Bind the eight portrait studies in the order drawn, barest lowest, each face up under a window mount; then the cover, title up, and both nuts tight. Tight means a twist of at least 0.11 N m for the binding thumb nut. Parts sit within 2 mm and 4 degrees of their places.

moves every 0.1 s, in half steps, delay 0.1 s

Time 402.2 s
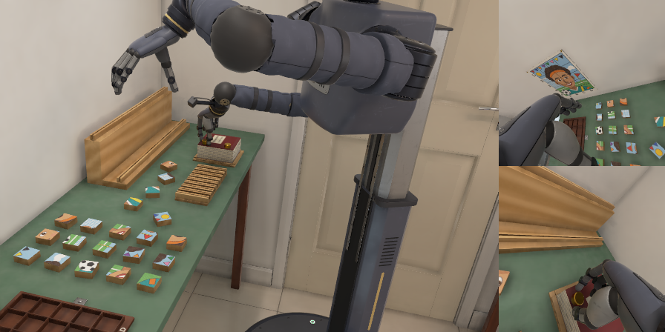C525 R475657623500600500455500589011t505528625i527563625m506545569r490541562l479541556e567615610 L450576493500600500597500525096t515512623i521394624m504394625r487393622l472396602e499534422

Rt501508499i499492498
Rt506509499i495491498
Rt508506500i495493499
Ri496495499
Rt507505499i495496498
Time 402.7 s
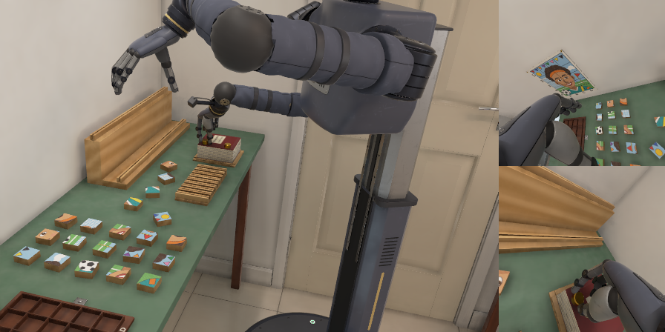C525 R475657623500600500455500589001t503534625i528555625m506545569r490541562l479541556e567615610 L450576493500600500597500525096t515512623i521394624m504394625r487393622l472396602e499534422

Rt508505499
Rt510504499i495496498
Rt510505499i494496498
Rt511506498i494495497
Rt511507498i495494497
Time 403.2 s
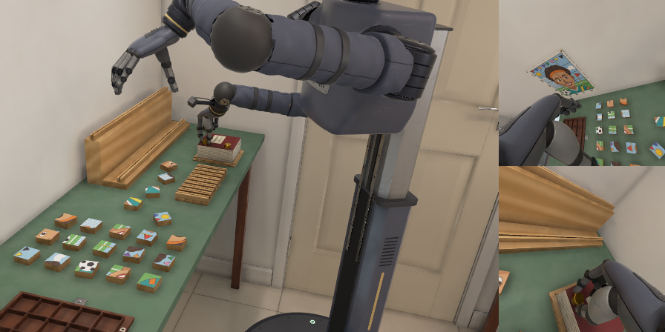C525 R475657623500600500455500589007t508530625i521560626m506545569r490541562l479541556e567615610 L450576493500600500597500525096t515512623i521394624m504394625r487393622l472396602e499534422

Ri497493498
Rt505500500i497500500
Rt503498500i498502500
Rt502496500i499504500
Rt499497500i501503500
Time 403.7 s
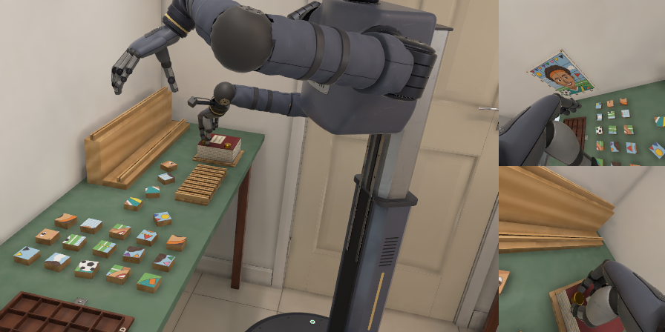C525 R475657623500600500455500589011t516527625i515563625m507545569r490541562l479541556e567615610 L450576493500600500597500525096t515512623i521394624m504394625r487393622l472396602e499534422

Rt493499500i506501500
Rt488503500i512497500
Rt486506500i513494500
Rt491508499i509493499
Rt498508500i501493499
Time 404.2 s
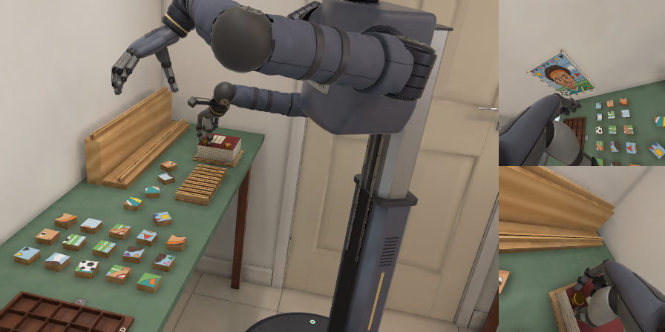C525 R475657623500600500455500589009t502529625i529561626m506545569r490541562l479541556e567615610 L450576493500600500597500525096t515512623i521394624m504394625r487393622l472396602e499534422

Rt505509499i496492498
Rt507508499i495492498
Rt507505500i496495499
R500500500t507504499
Rt508504499i496496498
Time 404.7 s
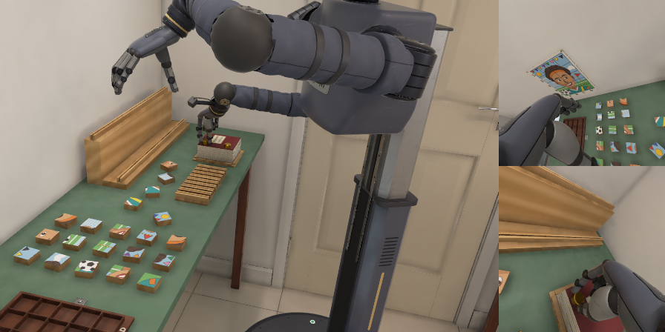C525 R475657623500600500455500589002t504534625i527556625m506545569r490541562l479541556e567615610 L450576493500600500597500525096t515512623i521394624m504394625r487393622l472396602e499534422

Rt509504499i495496498
Rt509505499i494496498
Rt510505498i494495497
Rt510507498i494494497
Rt509508498
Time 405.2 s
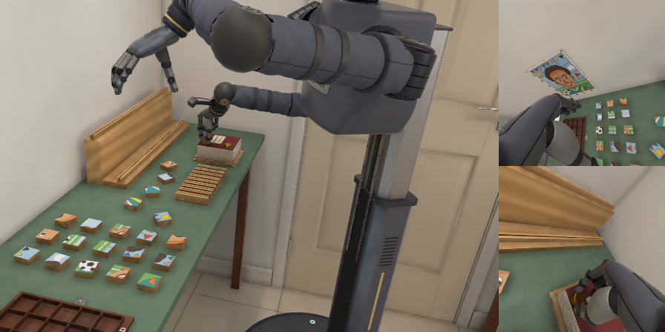C525 R475657623500600500455500589008t511529625i519560625m506545569r490541562l479541556e567615610 L450576493500600500597500525096t515512623i521394624m504394625r487393622l472396602e499534422

Rt508509498i498493498
Rt504500500i499501500
Rt503497500i499504500
Rt501496500
Rt496497500i504502500
